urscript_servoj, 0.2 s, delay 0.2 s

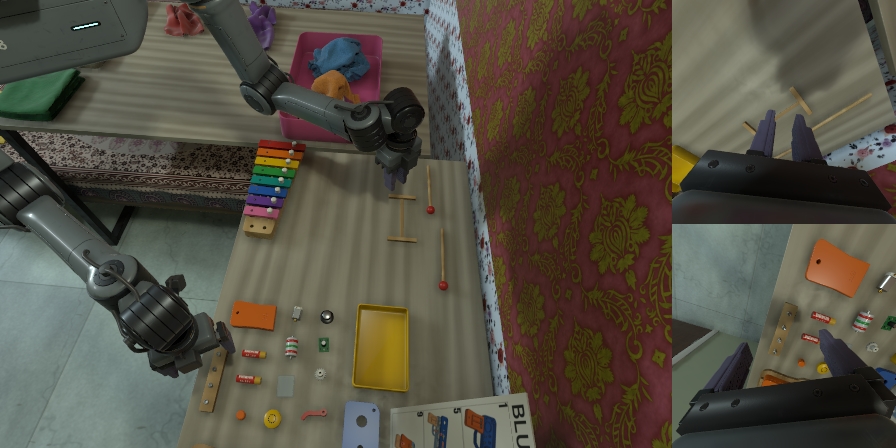R joints 28 -15 -26 66 1 -97 28, 533 31 905, 0 0 -100, 0 100 0, 94. L joints -4 13 31 101 53 -107 -69, 310 556 898, 5 4 -100, -21 98 2, 26. Torso joints 529. Base. Camera 799 183 1618, -50 22 -84, 41 91 0
servoj([0.4894, -0.2585, -0.4542, 1.1497, 0.0241, -1.6976, 0.4942]) # right
rq_move(0) # right
servoj([-0.0770, 0.2293, 0.5368, 1.7623, 0.9206, -1.8615, -1.2068]) # left
rq_move(185) # left
set_torso([0.529])
set_base([0.000, 0.000, 0.0000])

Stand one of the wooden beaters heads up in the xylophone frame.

servoj([-0.0115, 0.3109, 0.5077, 1.5859, 0.7826, -1.8432, -1.3156]) # left
rq_move(197) # left
